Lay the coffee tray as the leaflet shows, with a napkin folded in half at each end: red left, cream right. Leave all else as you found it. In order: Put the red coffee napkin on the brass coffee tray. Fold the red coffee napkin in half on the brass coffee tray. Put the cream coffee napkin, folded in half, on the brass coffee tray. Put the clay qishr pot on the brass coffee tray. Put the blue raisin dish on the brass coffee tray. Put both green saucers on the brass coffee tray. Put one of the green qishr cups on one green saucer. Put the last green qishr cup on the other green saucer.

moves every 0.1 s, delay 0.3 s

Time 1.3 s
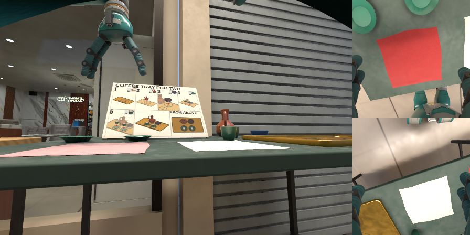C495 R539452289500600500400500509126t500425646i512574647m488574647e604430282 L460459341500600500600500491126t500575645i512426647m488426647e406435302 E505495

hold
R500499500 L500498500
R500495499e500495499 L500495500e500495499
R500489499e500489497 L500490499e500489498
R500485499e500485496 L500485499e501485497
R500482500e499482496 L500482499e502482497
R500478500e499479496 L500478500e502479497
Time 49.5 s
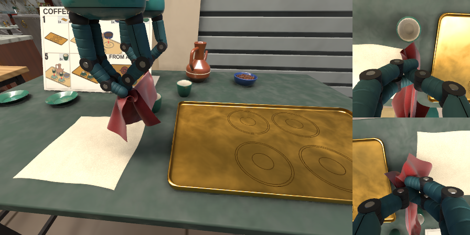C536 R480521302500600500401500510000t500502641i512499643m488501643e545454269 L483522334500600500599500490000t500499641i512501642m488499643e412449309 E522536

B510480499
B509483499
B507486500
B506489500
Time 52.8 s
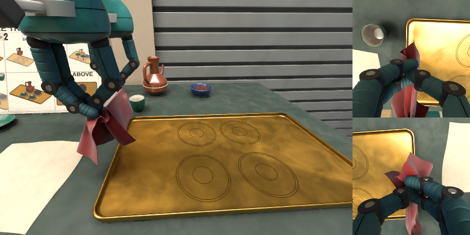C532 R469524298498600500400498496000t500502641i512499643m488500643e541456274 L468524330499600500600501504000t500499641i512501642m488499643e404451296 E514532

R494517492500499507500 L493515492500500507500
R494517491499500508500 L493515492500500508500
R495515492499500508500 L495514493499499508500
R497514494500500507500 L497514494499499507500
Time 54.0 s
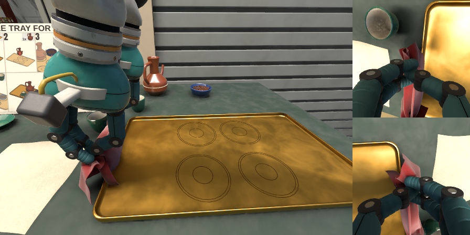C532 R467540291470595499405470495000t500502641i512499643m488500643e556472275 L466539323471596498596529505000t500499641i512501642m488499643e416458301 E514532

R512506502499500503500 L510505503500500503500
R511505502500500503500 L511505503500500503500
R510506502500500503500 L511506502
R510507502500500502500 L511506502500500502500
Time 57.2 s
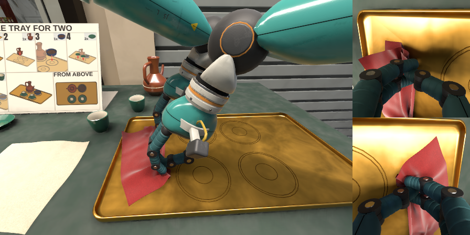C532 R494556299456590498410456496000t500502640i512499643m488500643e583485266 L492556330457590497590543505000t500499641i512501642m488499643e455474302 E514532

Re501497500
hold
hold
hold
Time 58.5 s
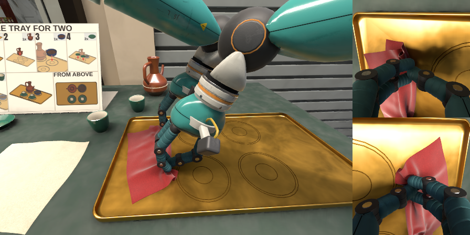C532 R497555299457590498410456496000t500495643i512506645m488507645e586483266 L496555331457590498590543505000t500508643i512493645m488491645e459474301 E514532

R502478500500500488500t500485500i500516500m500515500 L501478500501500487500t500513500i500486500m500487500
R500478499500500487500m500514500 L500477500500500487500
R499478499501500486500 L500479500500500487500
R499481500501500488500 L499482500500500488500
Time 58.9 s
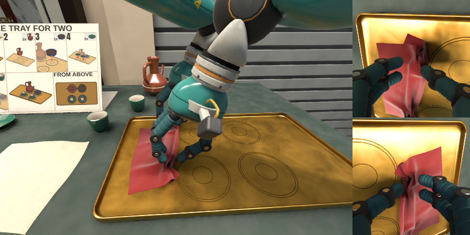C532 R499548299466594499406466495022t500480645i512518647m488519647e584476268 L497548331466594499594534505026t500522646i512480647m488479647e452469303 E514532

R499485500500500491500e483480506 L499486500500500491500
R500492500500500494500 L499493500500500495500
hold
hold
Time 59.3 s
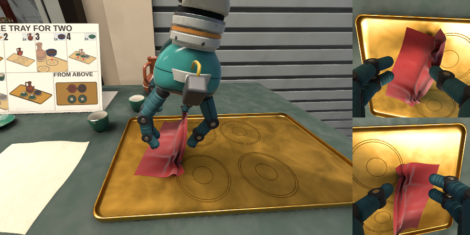C532 R499538299485599500401485495049t500466646i512533647m488532647e576465272 L498539331485599499599515505049t500534646i512468647m488468647e439463304 E514532

R500500500
hold
Rt500501500i500499500 L500500500
R497504501500502500500t500504499i500497499m500497499 L501501501500500499500
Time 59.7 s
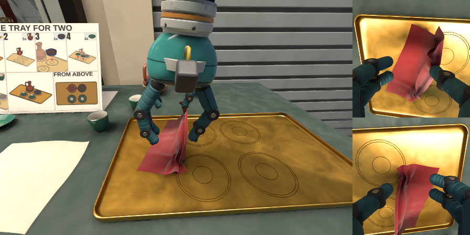C532 R499536299490600500401490495050t500466646i512533647m488533647e573462273 L497537331490599499599510505050t500534646i512467647m488467647e436462305 E514532

R494509502499506499500t500503500i500497500m500497500 L501502501
R490514503499510497500t500505499i500496499m500496499 L502504502500499498500
R486516503500512496500t500512497i500490498m500490498 L503505502501499497500
R484518503500514496500t500504500i500496500m500496500 L503505502501500497500
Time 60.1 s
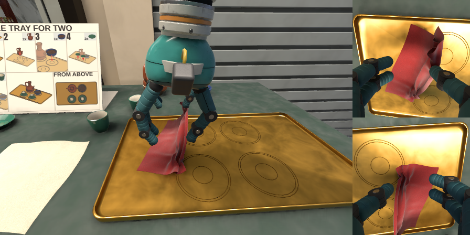C532 R498537299490600500401490498047t500468645i512532646m488532646e572462273 L498537332490600499599510505050t500534646i512467647m488467647e436462305 E514532

R484518504499514496500t500508498i500494499m500494499 L503505502500500497500
R487518503499512497500t500499502i500500502m500501502 L504505502500500497500
R490517502500509497500t500504500i500497500m500497500 L503505502500500497500
R494516502501505498500t500511497i500491498m500491498 L503505502500500498500
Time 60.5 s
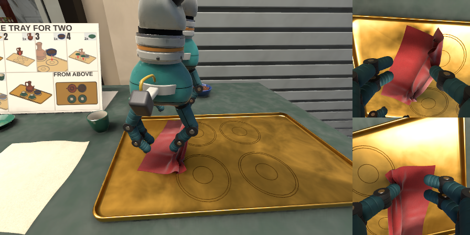C532 R492545301496600500402496517032t500476644i512525646m488525645e563466275 L499539332494600500600506506050t500534646i512467647m488467647e435464305 E514532

R497515501t500498501i500499500m500499500 L503505502500500498500
R499514501i500502501m500502501 L503505502500500498500
R499512501 L502504502500500498500
R499509500 L502503501
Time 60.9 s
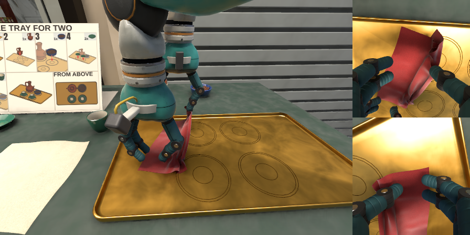C532 R489552302500600500404500528020t500483643i512520645m488520645e555471275 L501542333498600500600502506050t500534646i512467647m488467647e435466304 E514532

R500506500 L501502501
R500504500 L501502500
R500504500
Ri500501500
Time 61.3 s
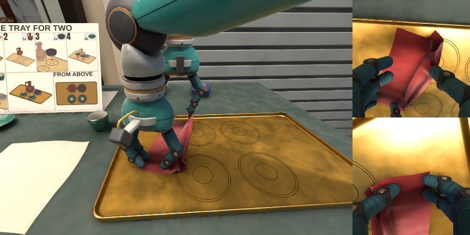C532 R488557302500600500404500528031t500475646i512523647m488524646e554474275 L502543334500600500600500506050t500534646i512467647m488467647e435467304 E514532

R501504500
Ri500502500 L500500501
Rt500499500
hold
Rm500501501
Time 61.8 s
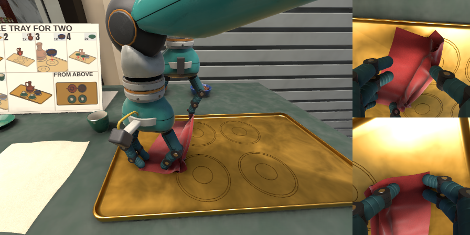C532 R488557302500600500404500528031t500475645i512523646m488523646e554475275 L502544334500600500600500506050t500534646i512467647m488467647e435468305 E514532

Rt500499501i500502501
L500499501
Rm500502501
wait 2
L501501501
Ri500502501 L503502502
Rt500498501 L506504503
L508505504
Rm500502501 L509506504
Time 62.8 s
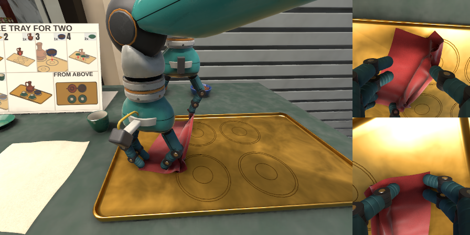C532 R488557302499600500404499528031t500475645i512524646m488524647e554475275 L502544334500600500600500506050t500534646i512467647m488467647e436468305 E514532

L509506505
L510506505
L511506505
Rm500503501 L511506504
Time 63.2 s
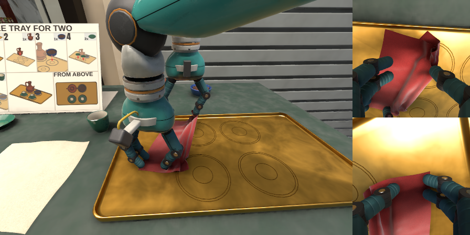C532 R488557302499600500404499528031t500475645i512524647m488524647e554475275 L506546336500600500600500506050t500534646i512467647m488467647e440469304 E514532

L509506504501500500500
L506504504
L504503503
L502501502t500500499
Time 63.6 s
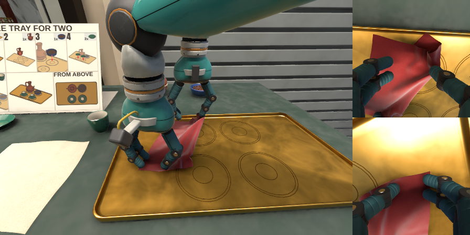C532 R488557302499600500404499528031t500475645i512524647m488524647e554475275 L510549338500600500600500506050t500534646i512467647m488467647e446472304 E514532

Rt500497501
hold
Rm500503500 Lt500501500
Li500501500m500501500
L501500500500497500500t500497500i500503499m500504499
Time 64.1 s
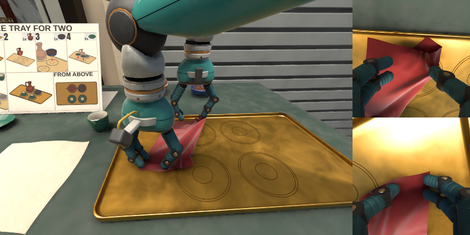C532 R488557302499600500404499528032t500475646i512524647m488524647e554474275 L512550339500600500600500506049t500533645i512467647m488467647e448473303 E514532

L502500499500493500500t500498501i500504500m500504500
Ri500503501 L502500498500489500500t500495499i500504499m500505499
L502499498500486500500t500487497i500511498m500510498
Rm500501501 L502499498500484500500t500499500i500501500m500501500
L503499498500484500500t500493499i500506499m500506499
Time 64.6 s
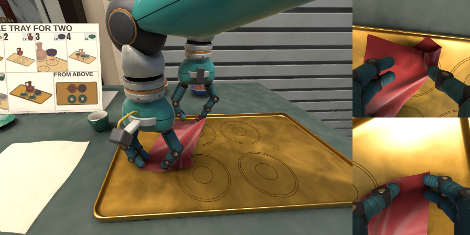C532 R488557302500600500404500528032t500475646i512524647m488525646e554475275 L512550338500600500599500513043t500531645i512470646m488471646e449473303 E514532

L503500497500484500500t500501502i500500501m500501501
L503500497500484500500t500497500i500503500m500503500
Rm500501501 L504499499500485500500t500488497i500510498m500510498
L505499500500485500500t500497501i500503501m500504501e506496499
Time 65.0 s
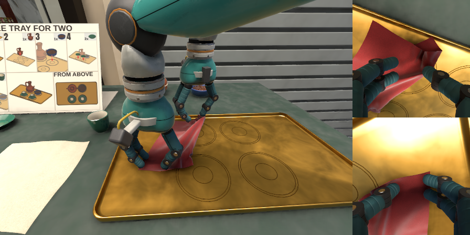C532 R488557302500600500404500528032t500475646i512524647m488525647e554475275 L513549337500600501593500536030t500523644i512475645m488476646e449472303 E514532

L505499501500484500500t500499502i500503501m500503501
Rm500501500 L504498501500485500500t500502503i500501502m500502502
Rt500497500m500501500 L505498502500488500500t500502501i500501500m500500501
Rm500501500 L506497504500492499500t500494498i500505498m500506498
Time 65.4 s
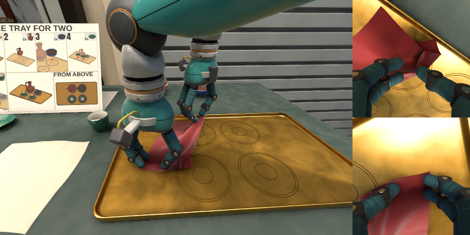C532 R488557302499600500404499528032t500475646i512524647m488525647e554475275 L515549336500600501582500557017t500516644i512481645m488482646e451472303 E514532

Rm500500501 L506497505500496499500t500501500i500503500m500501500
Rm500500501 L506497506t500502501m500501500
L506498506t500505502i500500501
Rm500501500 L506498506t500505502
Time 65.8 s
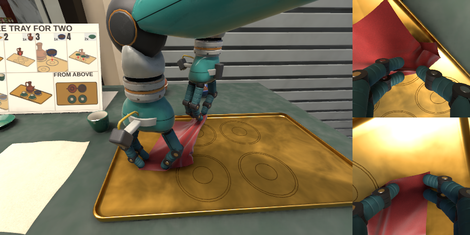C532 R488557303499600500404499528032t500474645i512524647m488524646e554475275 L517548337500600500571500570013t500514644i512483646m488484646e453471303 E514532

Rt500498501m500502500 L504498506500500500500t500506502
L503498506
Rt500499501 Lt500507503
Lt500508503
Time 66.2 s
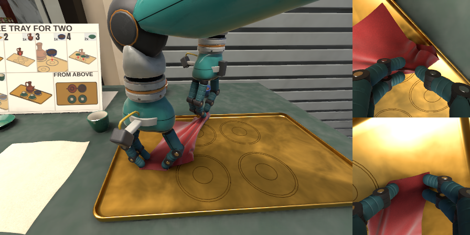C532 R488557303499600501404499528032t500474645i512524647m488523646e554475275 L520547339500600500571500570013t500514644i512484646m488484647e457471302 E514532

Rm500502501 Lt500509503
Rm500502501
Rt500499501i500504501 Lt500510502i500499500m500499500
R499505498 L500498503500503500500t500511502
L500498503500507500500t500514502i500497500m500497500
L499498503501511499500i500497500m500497500
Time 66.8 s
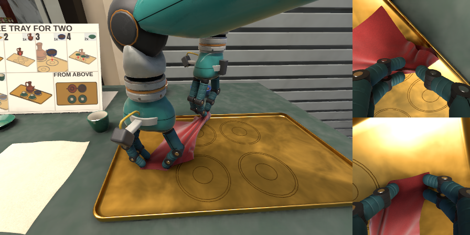C532 R489557303500600501404500528033t500474646i512524647m488524647e554475275 L520547340500600500571500570014t500515645i512484646m488484647e458472301 E514532

R499506497t500500501 L498498504501514499500t500514502i500496500m500496500
L498497505501515500500t500515502i500496500m500496500
L498497504501516500500t500516501i500496500m500496500
R499507497t500499500 L498497504501516499500t500516501i500496500m500496500
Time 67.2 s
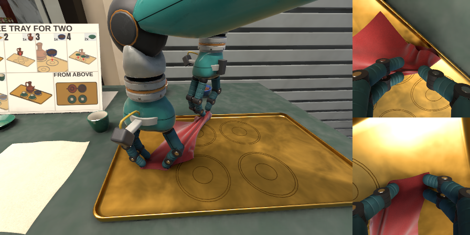C532 R489557303500600501404500528033t500474646i512524647m488524647e554475275 L519546340500600499578501563020t500519645i512482646m488482647e458471302 E514532

Rt500499500 L498497505500516499500t500516501i500496500m500496500
L498497505500516499500t500516501i500496500m500496500
R499507496 L499497505501515499500t500517500i500495500m500495500
Rt500501500 L499497506501515499500t500517500i500495500m500495500
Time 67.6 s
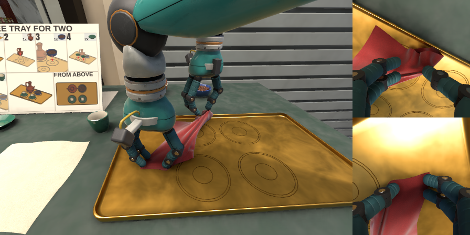C532 R489557303500600501404500528032t500475646i512524647m488524647e554475275 L518546341499600500590501543030t500525645i512478647m488478647e457471302 E514532

L499496506501515499500t500517500i500495500m500495500
Rm500503500 L499496507501515499500t500516500i500495500m500495500
Ri500504501 L499496508501515499500t500517500i500494500m500494500
L499496508501515499500
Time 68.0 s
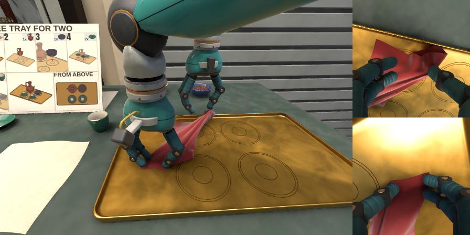C532 R489557303500600501404500528032t500474646i512524646m488524647e554475275 L517545342499600499598501520043t500532645i512472647m488472647e456471302 E514532

L498495508501515499500t500516500i500494500m500494500
R498507496m500502501 L498494509501514499500
L499494508501512499500
L501494506500507499500t500508500
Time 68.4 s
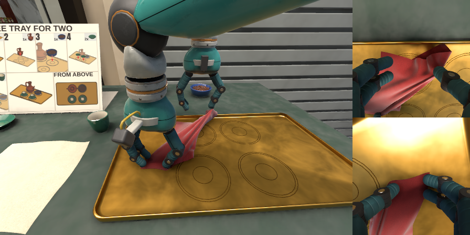C532 R489557303500600501404500528032t500475645i512524646m488524646e554475275 L515544343499600500600501496057t500540645i512467647m488467647e456471302 E514532

Ri500504502 L502492505500503499500t500506500
L504491505t500504500
L504491505t500502500
Rm500502501 L504493504t500502500
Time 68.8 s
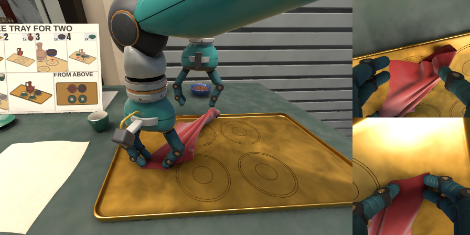C532 R489557303500600501404500528032t500475645i512524646m488524646e554475275 L514543345499600499597501477067t500547645i512463647m488463647e456470302 E514532

R498507496 L503494505t500502500
Lt500503500
Lt500503500
Lt500503500
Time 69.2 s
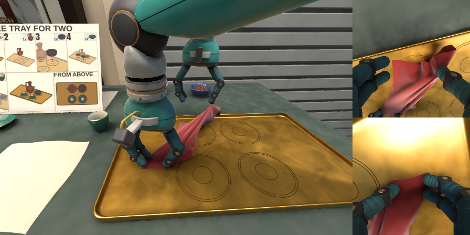C532 R489557303500600501404500528032t500475645i512524646m488524646e554475275 L515540346498600499597501475063t500543645i512463647m488463647e457469302 E514532

hold
Ri500505501 Lt500504500
Ri500505502 L502497503t500503500m500501500
L501494502501498498500t500501500i500501500
L500491502501497498500t500499500i500503500m500503500
L499488501501496499500t500497500i500504500m500504500
Ri500506502 L499485500501496499500i500502500m500503500
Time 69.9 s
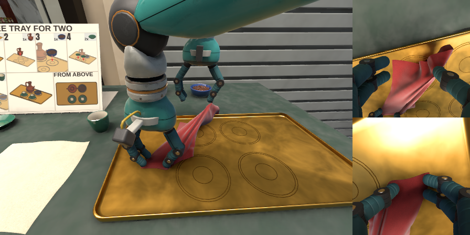C532 R489557303500600501404500528032t500475645i512524646m488524646e554475275 L515540346498600499597501475059t500538645i512463647m488463647e457469302 E514532

L498483500501496498500t500497500i500503500m500503500
L498482500500496498500t500492499i500508499m500508499
L498483499500496499500t500500501i500501500m500501500
L497484498501496499500t500497500i500505499m500505499
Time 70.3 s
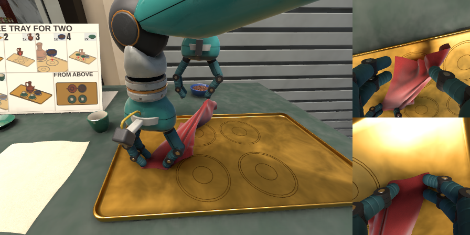C532 R489557303500600501404500528032t500475645i512524647m488524647e554475275 L514536345499600500598501478049t500532645i512465647m488466647e454466303 E514532

L496484498501496499500t500506501i500501500m500501500
Rt500501501 L495484499501496499500t500505501i500503500m500502500
Rt500500501 L496487499500497499500
L497490500t500505501
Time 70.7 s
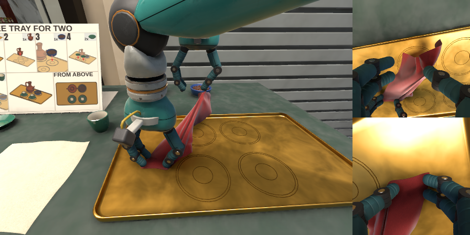C532 R489557303500600501404499528032t500475645i512524647m488524647e554475275 L512530343499600500598501483039t500525645i512469646m488470647e450462304 E514532

Rm500503501 L499495499
Ri500507501 Lt500504500
Rt500499500 Lt500504500
Lt500504500
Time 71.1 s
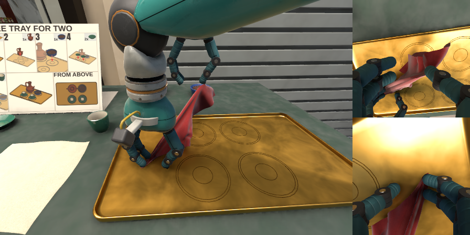C532 R489557303500600501404499528031t500476646i512524647m488524647e554475275 L510525342499600500599501486039t500528645i512472646m488471646e446460304 E514532

Rt500498500
Rt500498501
hold
Ri500505502
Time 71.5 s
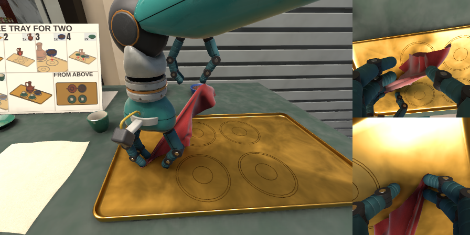C532 R489557303500600501404499528031t500476645i512525646m488524647e554475275 L510525341499600500599501486040t500529645i512472646m488471646e446459304 E514532

Rt500498501
hold
Lt500503501
hold
